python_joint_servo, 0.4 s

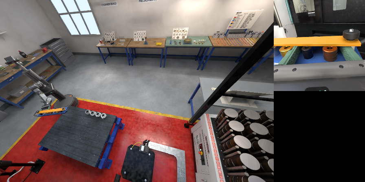R joints -7 73 41 -128 38 -46, 989 40 210, 92 -38 3, -38 -92 -1, 97. Torso joints 416. Base. Camera 2482 774 1317, -53 35 -77, 66 75 -11
arm.servo_j([-0.117, 1.268, 0.714, -2.237, 0.669, -0.798])
arm.gripper.move(0.097)
torso.move(0.416)
base.move(0.000, 0.000, 0.000)

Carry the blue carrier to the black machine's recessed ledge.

arm.servo_j([-0.119, 1.284, 0.674, -2.269, 0.723, -0.647])
arm.gripper.move(0.102)
torso.move(0.417)
base.move(0.005, -0.007, 0.000)
